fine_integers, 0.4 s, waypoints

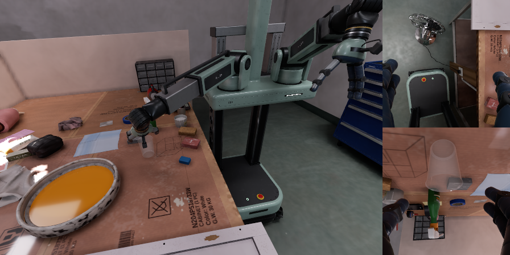R 207 -661 160, -69 -12 -71, 17 -99 0, 106, tips 0 -62 146, 12 61 147, -12 61 146. L 489 1 401, 22 -26 -94, -11 -97 24, 126, tips 0 75 145, 12 -74 147, -12 -74 147. Camera 933 -530 601, -85 12 -51, 17 98 -5
20698,-66082,16037,28321,2428,-11678,10585,0,-6187,14560,1152,6090,14693,-1151,6125,14639,48926,76,40116,28673,-1171,3455,12610,0,7516,14544,1152,-7410,14652,-1151,-7410,14652

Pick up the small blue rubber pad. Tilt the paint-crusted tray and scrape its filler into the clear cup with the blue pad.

22222,-67101,16174,28020,2246,-10586,7819,0,-4889,14566,1152,4572,14692,-1151,4267,14640,48051,-1716,39537,28531,-2752,3326,10260,0,6001,14589,1151,-5706,14704,-1152,-5706,14704
